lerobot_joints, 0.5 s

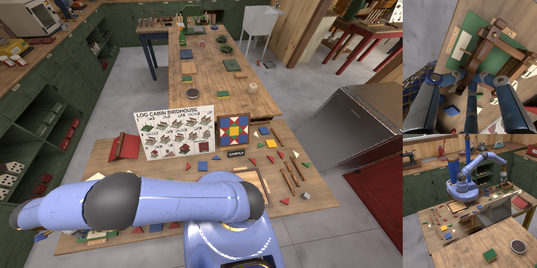R joints -88 50 -4 72 5 57 84, 98 577 109, -2 2 -100, 100 -3 -2, 9, tips 0 -18 146, 6 9 142, -5 9 142. Torso joints 594. Base. Head -8 55. Camera 11 141 768, 57 -8 -82, -14 -99 0
{"j1.pos": -88.0, "j2.pos": 50.0, "j3.pos": -4.0, "j4.pos": 72.5, "j5.pos": 5.2, "j6.pos": 56.6, "j7.pos": 84.5, "grip.pos": 7, "thumb_x.pos": 0.0, "thumb_y.pos": -17.7, "thumb_z.pos": 146.1, "index_x.pos": 6.3, "index_y.pos": 8.5, "index_z.pos": 142.3, "middle_x.pos": -4.5, "middle_y.pos": 8.8, "middle_z.pos": 142.0, "t1.pos": 594.5, "forward.pos": 0.0, "left.pos": 0.0, "turn_left.pos": 0.0, "pan.pos": -8.0, "tilt.pos": 55.0}

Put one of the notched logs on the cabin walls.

{"j1.pos": -88.0, "j2.pos": 52.6, "j3.pos": -3.8, "j4.pos": 73.1, "j5.pos": 5.3, "j6.pos": 53.3, "j7.pos": 84.4, "grip.pos": 0, "thumb_x.pos": 0.0, "thumb_y.pos": 0.4, "thumb_z.pos": 137.0, "index_x.pos": -4.7, "index_y.pos": -3.4, "index_z.pos": 133.3, "middle_x.pos": 5.4, "middle_y.pos": -3.1, "middle_z.pos": 133.0, "t1.pos": 594.5, "forward.pos": 0.1, "left.pos": 0.0, "turn_left.pos": 0.0, "pan.pos": -8.1, "tilt.pos": 55.0}
